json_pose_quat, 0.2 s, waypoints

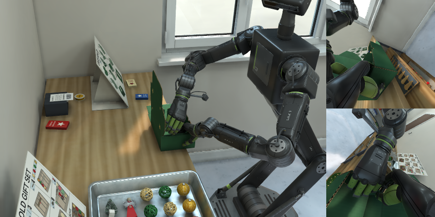R 495 59 897, 39 -1 -92, 15 99 6, 5, tips 15 37 125, 21 56 125, 4 56 125, -12 57 121, -27 60 109. L 445 70 832, 43 -15 -89, 6 99 -14, 3, tips 15 -42 121, 22 -59 124, 4 -60 123, -13 -60 121, -28 -62 109. Base. Camera 805 1357 1791, -17 -85 -51, -98 19 2
{"right": {"position": [0.495, 0.059, 0.897], "rotation": [0.201, 0.081, 0.976, 0.014], "gripper": 0.005, "thumb": [0.015, 0.037, 0.125], "index": [0.021, 0.056, 0.125], "middle": [0.004, 0.056, 0.125], "ring": [-0.012, 0.057, 0.121], "little": [-0.027, 0.060, 0.109]}, "left": {"position": [0.445, 0.070, 0.832], "rotation": [0.224, 0.011, 0.971, -0.076], "gripper": 0.003, "thumb": [0.015, -0.042, 0.121], "index": [0.022, -0.059, 0.124], "middle": [0.004, -0.060, 0.123], "ring": [-0.013, -0.060, 0.121], "little": [-0.028, -0.062, 0.109]}, "base": [0.000, 0.000, 0.000]}

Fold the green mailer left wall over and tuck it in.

{"right": {"position": [0.499, 0.059, 0.896], "rotation": [0.203, 0.081, 0.976, 0.014], "gripper": 0.006, "thumb": [0.015, 0.037, 0.124], "index": [0.022, 0.057, 0.126], "ring": [-0.012, 0.058, 0.122]}, "left": {"position": [0.447, 0.070, 0.830], "rotation": [0.224, 0.009, 0.971, -0.077], "gripper": 0.000, "thumb": [0.021, -0.073, 0.103], "index": [0.020, -0.042, 0.116], "middle": [0.005, -0.053, 0.120], "ring": [-0.012, -0.056, 0.120], "little": [-0.027, -0.059, 0.109]}}
